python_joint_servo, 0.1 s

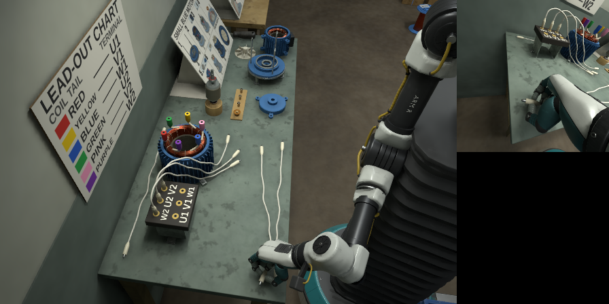R joints 6 2 77 -41 -80 116, 423 -367 23, 29 -11 -95, -25 -97 3, 2, tips 18 34 106, 19 57 108, 7 44 67, -10 42 60, -22 40 55. Torso joints 458. Base. Camera 752 -300 911, -58 -28 -77, -44 90 0
arm.servo_j([0.108, 0.031, 1.345, -0.717, -1.393, 2.030])
arm.gripper.move(0.002)
arm.move_thumb(0.018, 0.034, 0.106)
arm.move_index(0.019, 0.057, 0.108)
arm.move_middle(0.007, 0.044, 0.067)
arm.move_ring(-0.010, 0.042, 0.060)
arm.move_little(-0.022, 0.040, 0.055)
torso.move(0.458)
base.move(0.000, 0.000, 0.000)

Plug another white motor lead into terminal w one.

arm.servo_j([0.111, 0.030, 1.349, -0.719, -1.405, 2.020])
arm.gripper.move(0.000)
arm.move_thumb(0.018, 0.037, 0.104)
arm.move_index(0.020, 0.053, 0.106)
arm.move_little(-0.021, 0.040, 0.055)
base.move(0.000, 0.000, 0.001)
